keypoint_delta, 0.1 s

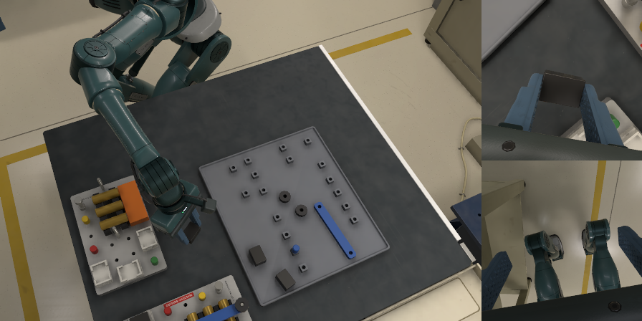R -601 806 889, 0 100 0, -63 0 77, 110. L -75 949 371, 23 96 -13, -51 1 -86, 39. Base. Camera 1034, 4 86 51, 100 -4 0

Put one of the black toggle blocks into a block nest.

R500500500 L473499487512500528477500457 B500500500
